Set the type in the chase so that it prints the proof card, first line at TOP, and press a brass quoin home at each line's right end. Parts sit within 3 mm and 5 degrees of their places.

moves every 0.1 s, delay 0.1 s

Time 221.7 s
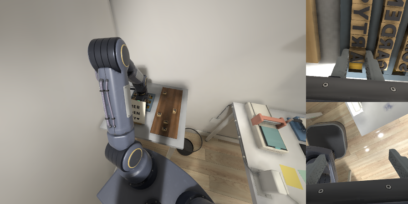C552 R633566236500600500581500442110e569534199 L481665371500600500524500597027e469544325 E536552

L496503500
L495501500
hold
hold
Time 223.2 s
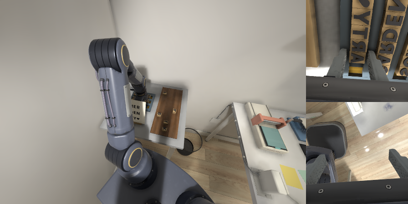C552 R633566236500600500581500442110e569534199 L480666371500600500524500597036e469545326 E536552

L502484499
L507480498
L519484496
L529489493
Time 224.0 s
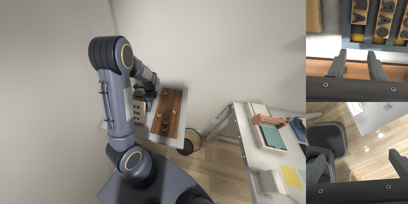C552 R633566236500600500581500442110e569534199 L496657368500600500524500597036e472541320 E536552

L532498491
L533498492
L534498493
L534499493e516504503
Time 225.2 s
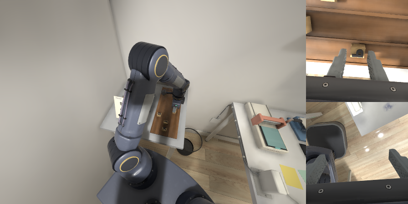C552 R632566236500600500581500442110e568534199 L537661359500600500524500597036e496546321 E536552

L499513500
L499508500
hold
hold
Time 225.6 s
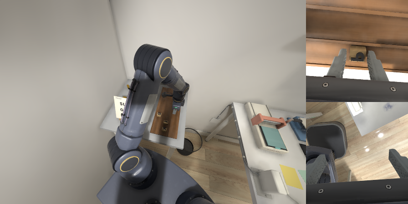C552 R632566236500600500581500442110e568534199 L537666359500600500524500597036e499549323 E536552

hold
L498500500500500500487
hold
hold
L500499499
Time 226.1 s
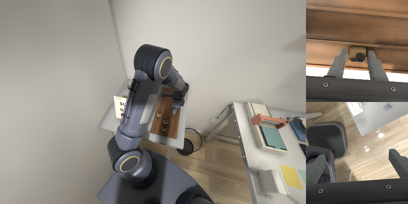C552 R632566236500600500581500442110e568534199 L537666359500600500524500597036e499549324 E536552

hold
hold
L499499500500500500495
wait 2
L498496499
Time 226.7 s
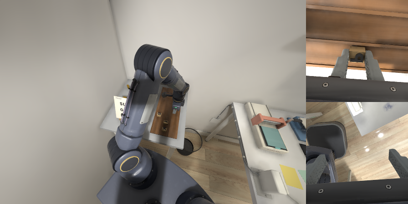C552 R632566236500600500581500442110e568534199 L537666359500600500524500597027e499549323 E536552

L498491499
L498483499
L497477500
L486479503
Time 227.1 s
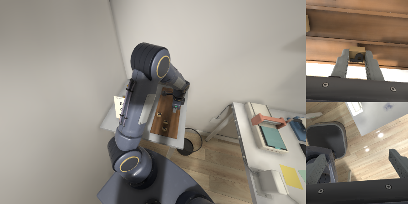C552 R632566236500600500581500442110e568534199 L536661359500600500524500597027e498547322 E536552

L474485506
L466492507
L463495508
L462498508
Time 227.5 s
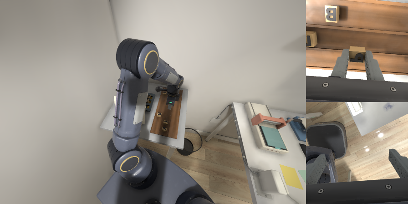C552 R632566236500600500581500442110e568534199 L526656361500600500524500597027e489543320 E536552

L462498508
L464499507
L464499506
L464500506
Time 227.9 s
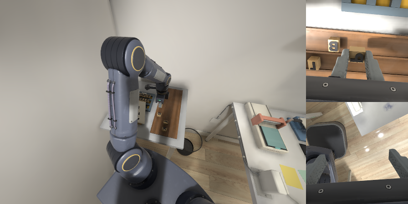C552 R632566236500600500581500442110e568534199 L510655365500600500524500597027e480541319 E536552

L463501507
L463501507
L465502508
L466503507
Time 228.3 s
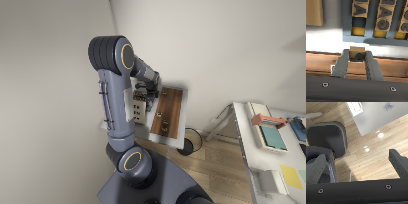C552 R633566236500600500581500442110e569534199 L495656368500600500524500597027e473541319 E536552

L471506506
L482511503
L493515500
L499513499
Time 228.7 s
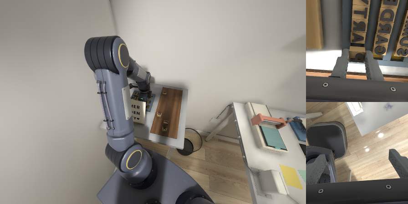C552 R633566236500600500581500442110e569534199 L486660370500600500524500597027e470542321 E536552

L500508499
hold
hold
hold
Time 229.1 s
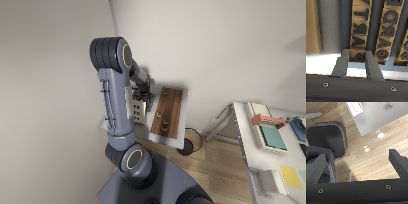C552 R632566236500600500581500442110e569534199 L486663370500600500524500597027e471543323 E536552

L500500499
L500501500
L500502500
L500503500
L500504499
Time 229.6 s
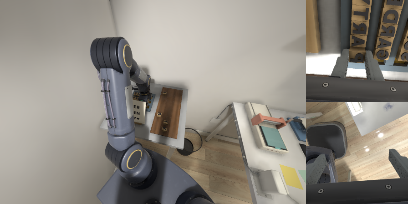C552 R633566236500600500581500442110e569534199 L486663370500600500524500597027e471543324 E536552

L499504499
L498504499
L498504499
L498503499
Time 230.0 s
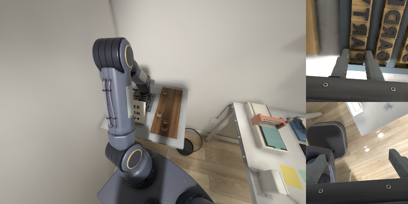C552 R633566236500600500581500442110e569534199 L486665370500600500524500597027e472544325 E536552

L497501500
hold
hold
hold
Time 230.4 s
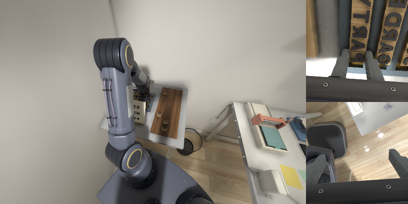C552 R632566236500600500581500442110e569534199 L485666370500600500524500597027e472545326 E536552

L499499499500500500515
L499499499500500500509
hold
hold
hold
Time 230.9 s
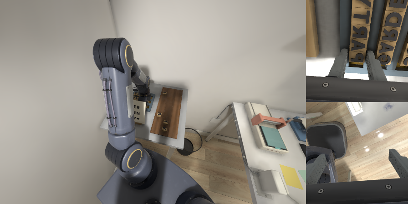C552 R632566236500600500581500442110e569534199 L485666370500600500524500597038e472544325 E536552

hold
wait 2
L500496500
L499491500
L498484500500498500500
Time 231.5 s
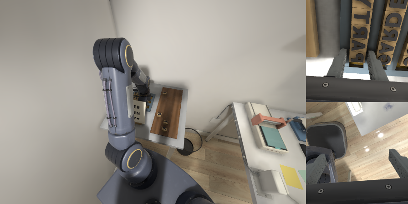C552 R633566236500600500581500442110e569534199 L485666370500600500524500597036e472544325 E536552

L496479500500496500500
L491481503500490500500e489495489
L486487506500484500500
L483493508500482500500
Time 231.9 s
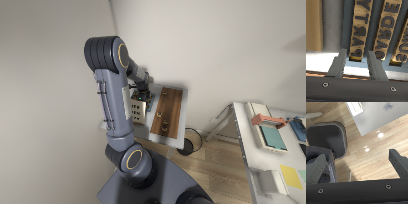C552 R632566236500600500581500442110e569534199 L482658371500600500514500599036e467542320 E536552

L483495508500481500500
L483496507500481500500
L483497507500481500500
L482498507500481500500
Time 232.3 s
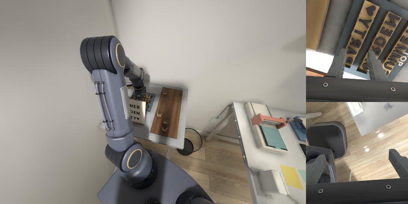C552 R633566236500600500581500442110e569534199 L476656374500600500490500599036e467541320 E536552

L483499507500482500504
L484499507501482500500
L484499507501481500500
L483499508500481500500
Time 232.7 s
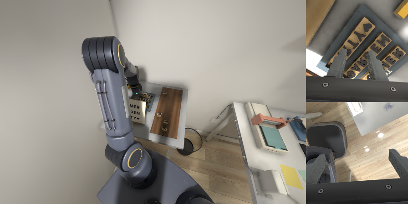C552 R633566236500600500581500442110e569534199 L469656378500600500463500593036e467542322 E536552

L482499507500481500504
L483499507500482500497
L484500507500482500500
L483501508500481500500
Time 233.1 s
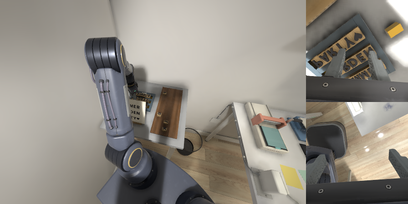C552 R633566236500600500581500442110e569534199 L462655381500600500437501577040e467544324 E536552

L483501507500481500507
L483501507500481500500
L483501506500482500500
L483501507501481501500
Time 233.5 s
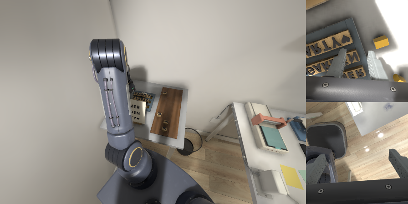C552 R633566236500600500581500442110e569534199 L456656384501600500420501560037e468546327 E536552

L484501507501481501500
L484501507500482500500
L486503505500485500500
L488504504500487500500
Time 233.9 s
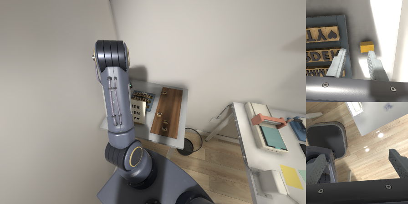C552 R633566236500600500581500442110e569534199 L449657387500600500407500536037e468548330 E536552

L491505503500490500500
L495505502
L498505500501498500500
L499503499
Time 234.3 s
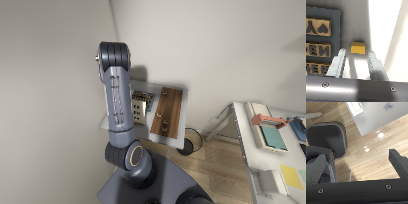C552 R633566236500600500581500442110e569534199 L445659389500600499402500522037e469551334 E536552

hold
hold
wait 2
L500501501
L500502503
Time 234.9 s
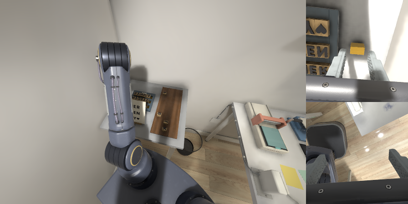C552 R633566236500600500581500442110e569534199 L445660389500600500402500522037e469551334 E536552

L500505503
L500507501
L499507500500500500500
L499507500
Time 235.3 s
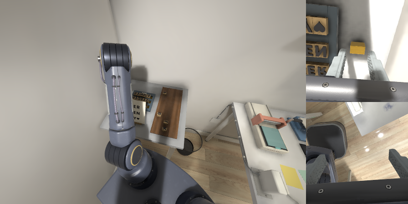C552 R633566236500600500581500442110e569534199 L445662390500600500402500522037e469553336 E536552

L500507500
L500506499
hold
hold
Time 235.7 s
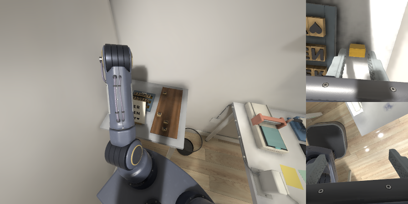C552 R633566236500600500581500442110e569534199 L445665390500600500402500522037e469554337 E536552

hold
L500499499500500500481
hold
hold
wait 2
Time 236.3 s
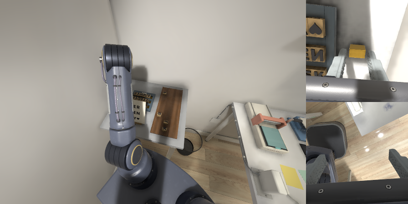C552 R633566236500600500581500442110e569534199 L445665390500600500402500522029e469554337 E536552

hold
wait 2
L500496500
L500491500
L500482499
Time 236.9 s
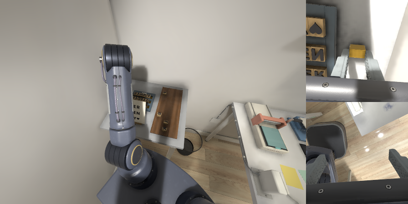C552 R633566236500600500581500442110e569534199 L445665390500600500402500522027e469554337 E536552

L502477499500501500500
L506476499500505500500
L511480499500510500500
L516486499500515500500
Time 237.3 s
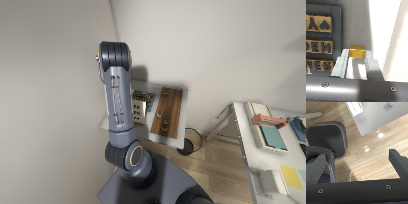C552 R633566236500600500581500442110e569534199 L447656391500600500404500526027e469550333 E536552

L519493499500518500500
L521497500500519500500
L521497500500519500500
L521497499500518500500
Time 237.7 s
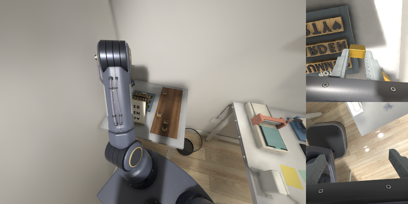C552 R633566236500600500581500442110e569534199 L456653391500600500415500553027e470548330 E536552

L521497499500518500500
L521498499500519499500
L520499499500519499500
L520500499500519500500
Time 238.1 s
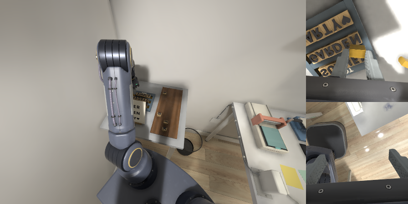C552 R632566236500600500581500442110e569534199 L465653391500600500433500574027e471547329 E536552

L521499499500519500500
L522499499500519500500
L521499499500518500500
L520499500500518500500e500500501
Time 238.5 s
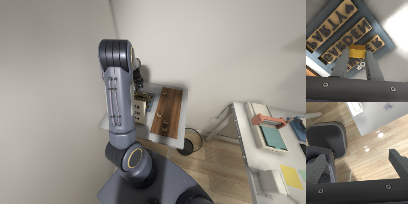C552 R632566236500600500581500442110e569534199 L473653391500600500453500588027e473547328 E536552

L520499500500519500500
L521499499500519500500
L522500499500519499500
L521500499500519499500
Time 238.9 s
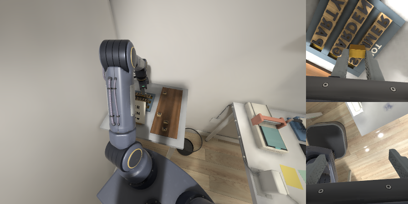C552 R633566236500600500581500442110e569534199 L482653391500600500479500598027e474547329 E536552

L520500499500519500500
L520501499500518500500
L521502500500518500500
L519503500500518500500
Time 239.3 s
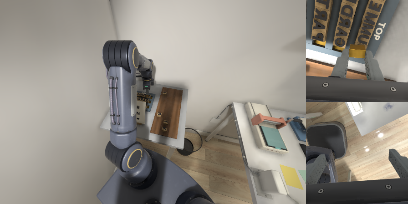C552 R632566236500600500581500442110e569534199 L492654391500600499509501600027e476548330 E536552

L516504500501516500500
L509509499501509499500
L503513499500503499500
L500512499
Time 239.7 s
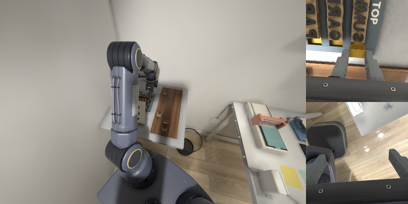C552 R632566236500600500581500442110e568534199 L496657391500600500524500597027e478549332 E536552

L500507499
L500503499
hold
hold
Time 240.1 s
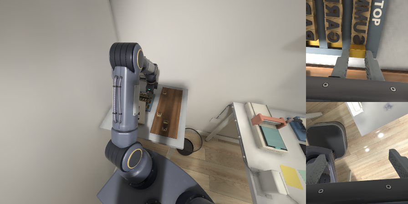C552 R632566236500600500581500442110e568534199 L496660391501600500524500597027e478551334 E536552

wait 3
L500501499
L500503500
L500504500
L499503500
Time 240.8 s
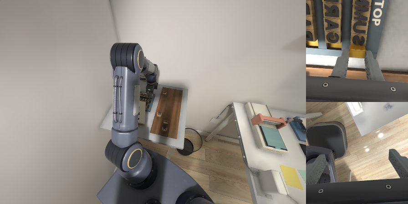C552 R632566236500600500581500442110e568534199 L497661391500600500524500597027e479551334 E536552

L499503499
L499503499
L499503499
L499502499
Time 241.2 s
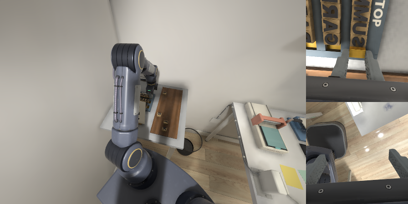C552 R632566236500600500581500442110e569534199 L496663391501600500524500597027e479552335 E536552

L500501499
hold
hold
hold
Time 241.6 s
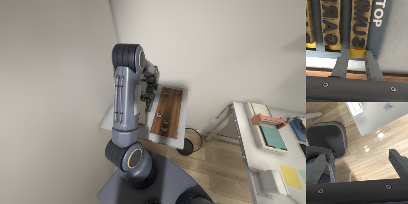C552 R632566236500600500581500442110e568534199 L497664391500600500524500597027e479553335 E536552

L499500500
L498501500
hold
L498502500
L498503500
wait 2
L498504500
L498505500
L498506500
L498507500
